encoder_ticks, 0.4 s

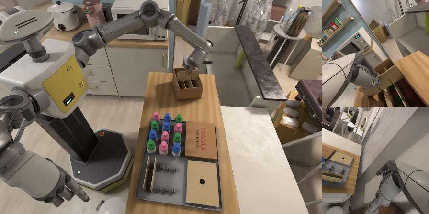R joints 83 107 -47 110 -84 86 -140, 474 -407 430, 0 0 -100, 98 -20 0, 71, tips 9 -10 133, 17 108 136, 6 47 81, -11 43 72. L joints 102 57 -119 66 -86 99 -45, 645 442 173, -5 10 -99, 43 -89 -11, 0, tips 17 -44 135, 17 -59 136, 7 -47 74, -11 -44 65. Torso joints 735. Base. Camera 736 -447 900, -19 59 -78, 95 30 0
2987,3263,1508,3305,1088,3027,456,71,9,-10,133,17,108,136,6,47,81,-11,43,72,3205,2694,691,2794,1067,3178,1537,0,17,-44,135,17,-59,136,7,-47,74,-11,-44,65,735,0,0,2048

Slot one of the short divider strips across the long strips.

2987,3263,1508,3304,1088,3027,456,72,9,-10,133,17,112,134,6,47,81,-11,43,72,3200,2693,691,2798,1066,3173,1542,0,18,-50,133,18,-54,134,7,-47,74,-11,-44,66,735,0,0,2048
